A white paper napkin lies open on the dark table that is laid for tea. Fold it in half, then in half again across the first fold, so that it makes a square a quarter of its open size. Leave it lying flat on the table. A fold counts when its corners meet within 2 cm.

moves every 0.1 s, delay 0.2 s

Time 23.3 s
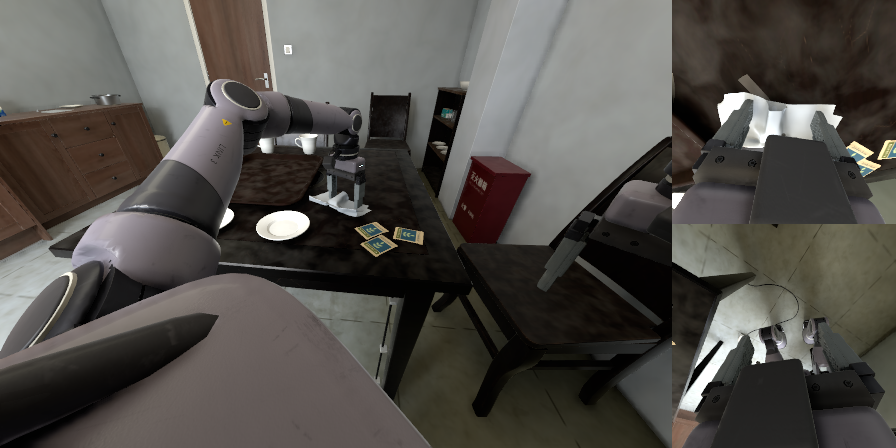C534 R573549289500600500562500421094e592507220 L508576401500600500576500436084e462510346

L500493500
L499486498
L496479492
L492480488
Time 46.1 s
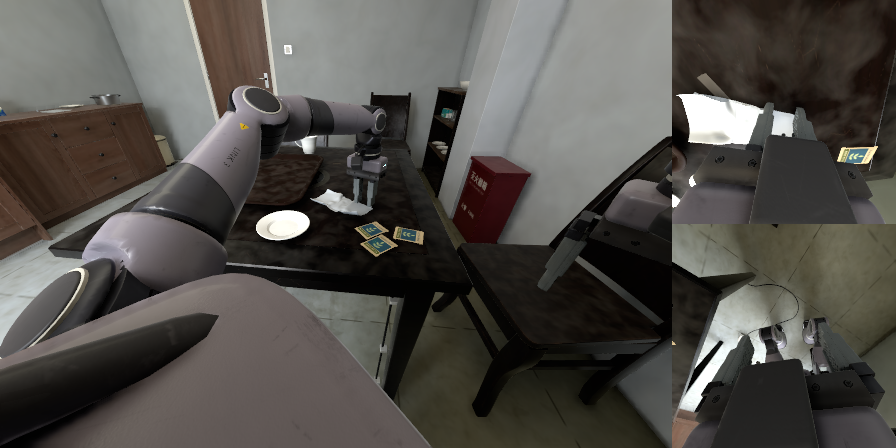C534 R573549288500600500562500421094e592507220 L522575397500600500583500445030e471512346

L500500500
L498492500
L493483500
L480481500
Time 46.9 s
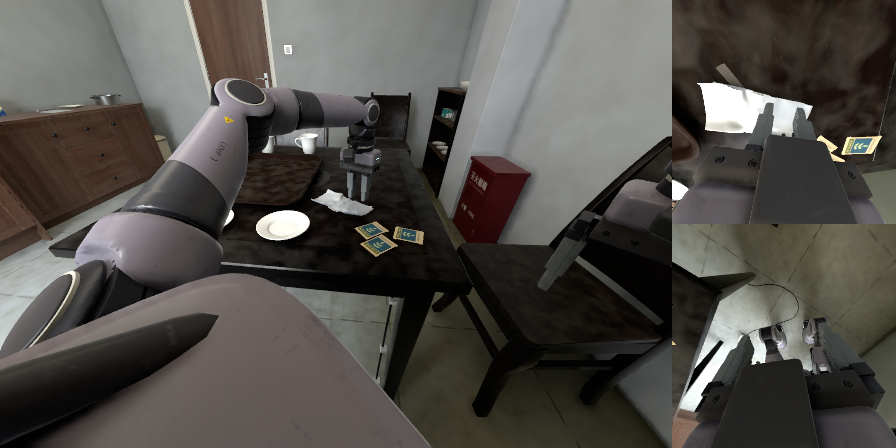C534 R573549289500600500562500421094e592507220 L515569396500600500583500445030e463510345

L491500500
hold
hold
L500500500500501500500
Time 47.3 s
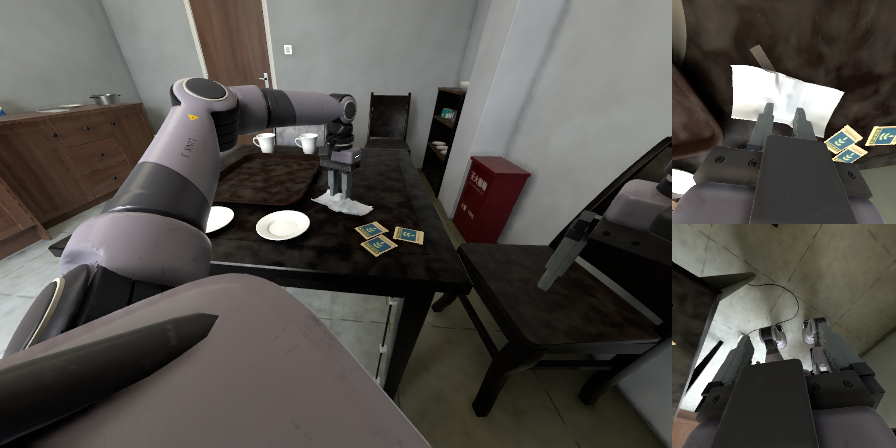C534 R573549288500600500562500421094e592507220 L504568396500600500583500445030e453509345

L500502500
L500504500500502500500
L500506500500503500500
L500506500500503500500
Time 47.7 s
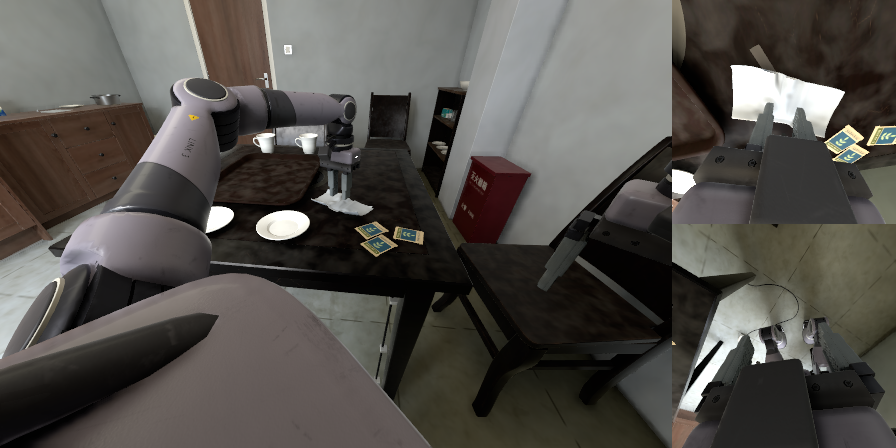C534 R573549289500600500562500421094e592507220 L504569396500600500583500444030e453510345

L499506501500503500500
L499506501500503500500
L499506501500502500500
L500506500500502500500
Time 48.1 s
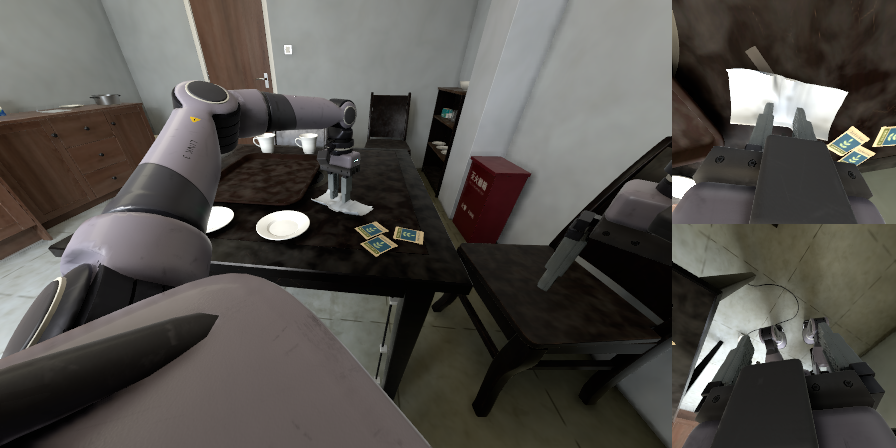C534 R573549289500600500562500421094e592507220 L504571396500600500580500440030e453510345

L500506500
L500506500
L500506500
L500506500
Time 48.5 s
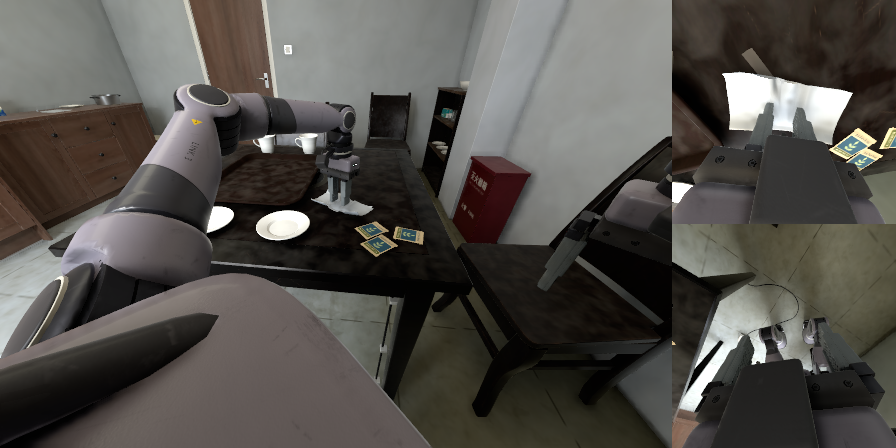C534 R573549288500600500562500421094e592507220 L504574396500600500579500438030e452511346

L500506500
L500506500
L500500500
hold
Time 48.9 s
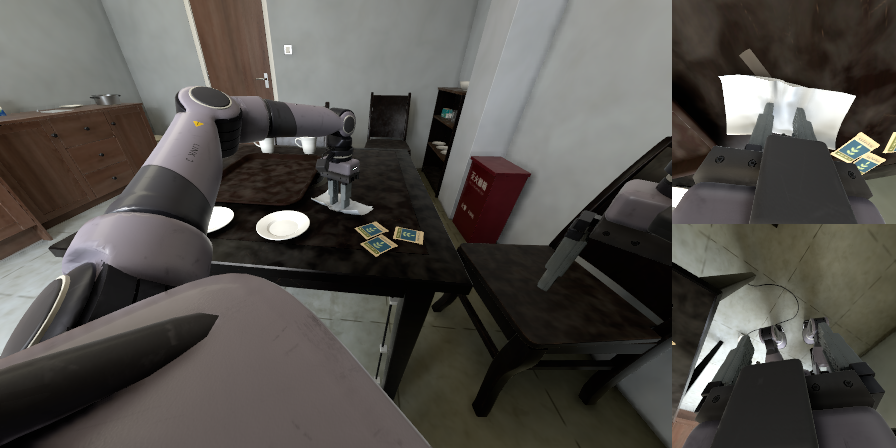C534 R573549289500600500562500421094e592507220 L504576397500600500579500438030e452512346

hold
L500500500
hold
hold
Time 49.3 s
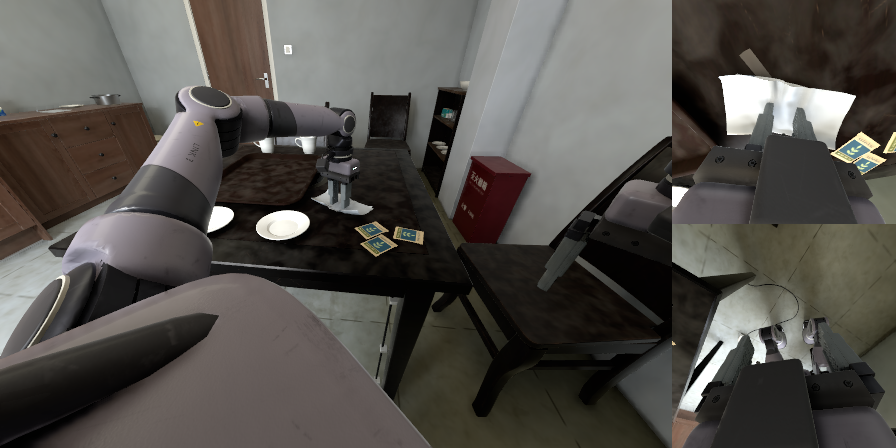C534 R573549288500600500562500421094e592507220 L504576397500600500579500438030e453512346

L500501500
L500502500500500500490
hold
hold
L500502500500500500494
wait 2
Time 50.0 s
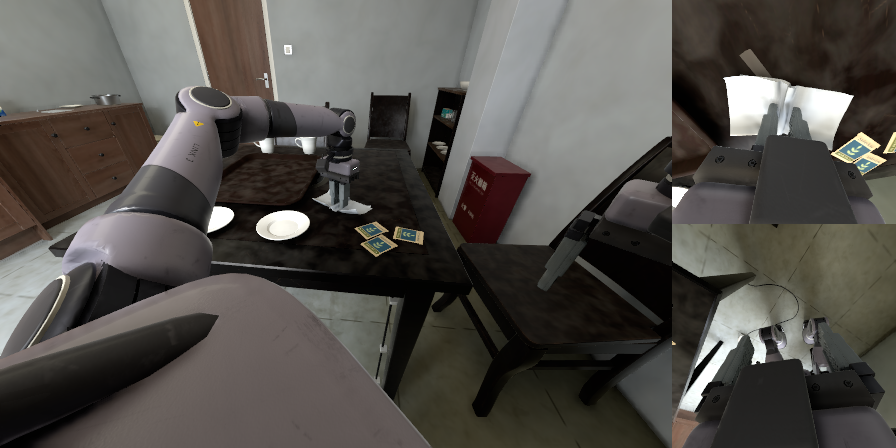C534 R573549289500600500562500421094e592507220 L504576397500600500579500438017e453512346

L500502500500500500492
hold
L500503500
hold
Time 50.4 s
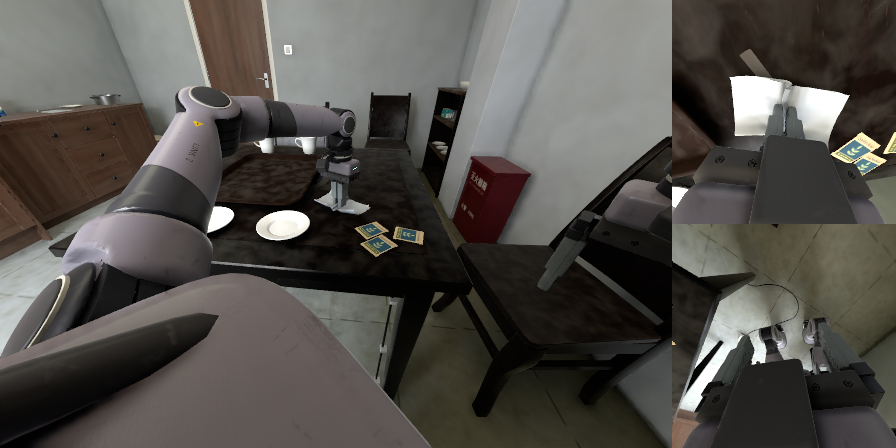C534 R573549289500600500562500421094e592507220 L504576397500600500579500438008e452512346

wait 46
L500503500500500500495
hold
hold
hold
hold
hold
L500501500
L500493500
